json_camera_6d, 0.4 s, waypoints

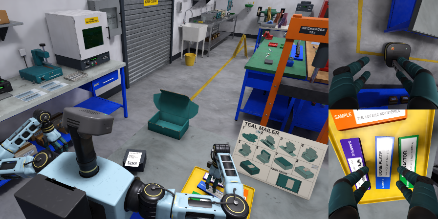R 257 381 1089, -3 86 51, -59 40 -71, 59, tips 19 -38 131, 19 37 131, -19 37 131, -19 -38 131. L -578 226 1160, 14 88 46, 93 3 -35, 59, tips 19 38 131, 19 -37 131, -19 -38 131, -19 38 131. Base. Camera 950, 2 -86 -51
{"right": {"position": [0.257, 0.381, 1.089], "rotation": [0.809, 0.316, -0.495, -0.587, 0.398, -0.705], "gripper": 0.059, "thumb": [0.019, -0.038, 0.131], "index": [0.019, 0.037, 0.131], "middle": [-0.019, 0.037, 0.131], "ring": [-0.019, -0.038, 0.131]}, "left": {"position": [-0.578, 0.226, 1.160], "rotation": [0.325, -0.478, 0.816, 0.935, 0.031, -0.354], "gripper": 0.059, "thumb": [0.019, 0.038, 0.131], "index": [0.019, -0.037, 0.131], "middle": [-0.019, -0.038, 0.131], "ring": [-0.019, 0.038, 0.131]}, "base": [0.000, 0.000, 0.000]}

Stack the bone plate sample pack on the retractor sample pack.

{"right": {"position": [0.256, 0.431, 1.112], "rotation": [0.786, 0.332, -0.522, -0.618, 0.388, -0.684], "gripper": 0.059, "thumb": [0.019, -0.038, 0.131], "index": [0.019, 0.037, 0.131], "middle": [-0.019, 0.037, 0.131], "ring": [-0.019, -0.039, 0.132]}, "left": {"position": [-0.579, 0.226, 1.161], "rotation": [0.325, -0.478, 0.816, 0.935, 0.031, -0.353], "gripper": 0.059, "thumb": [0.019, 0.038, 0.131], "index": [0.019, -0.038, 0.131], "middle": [-0.019, -0.038, 0.131], "ring": [-0.019, 0.038, 0.131]}, "base": [0.000, 0.000, 0.000]}
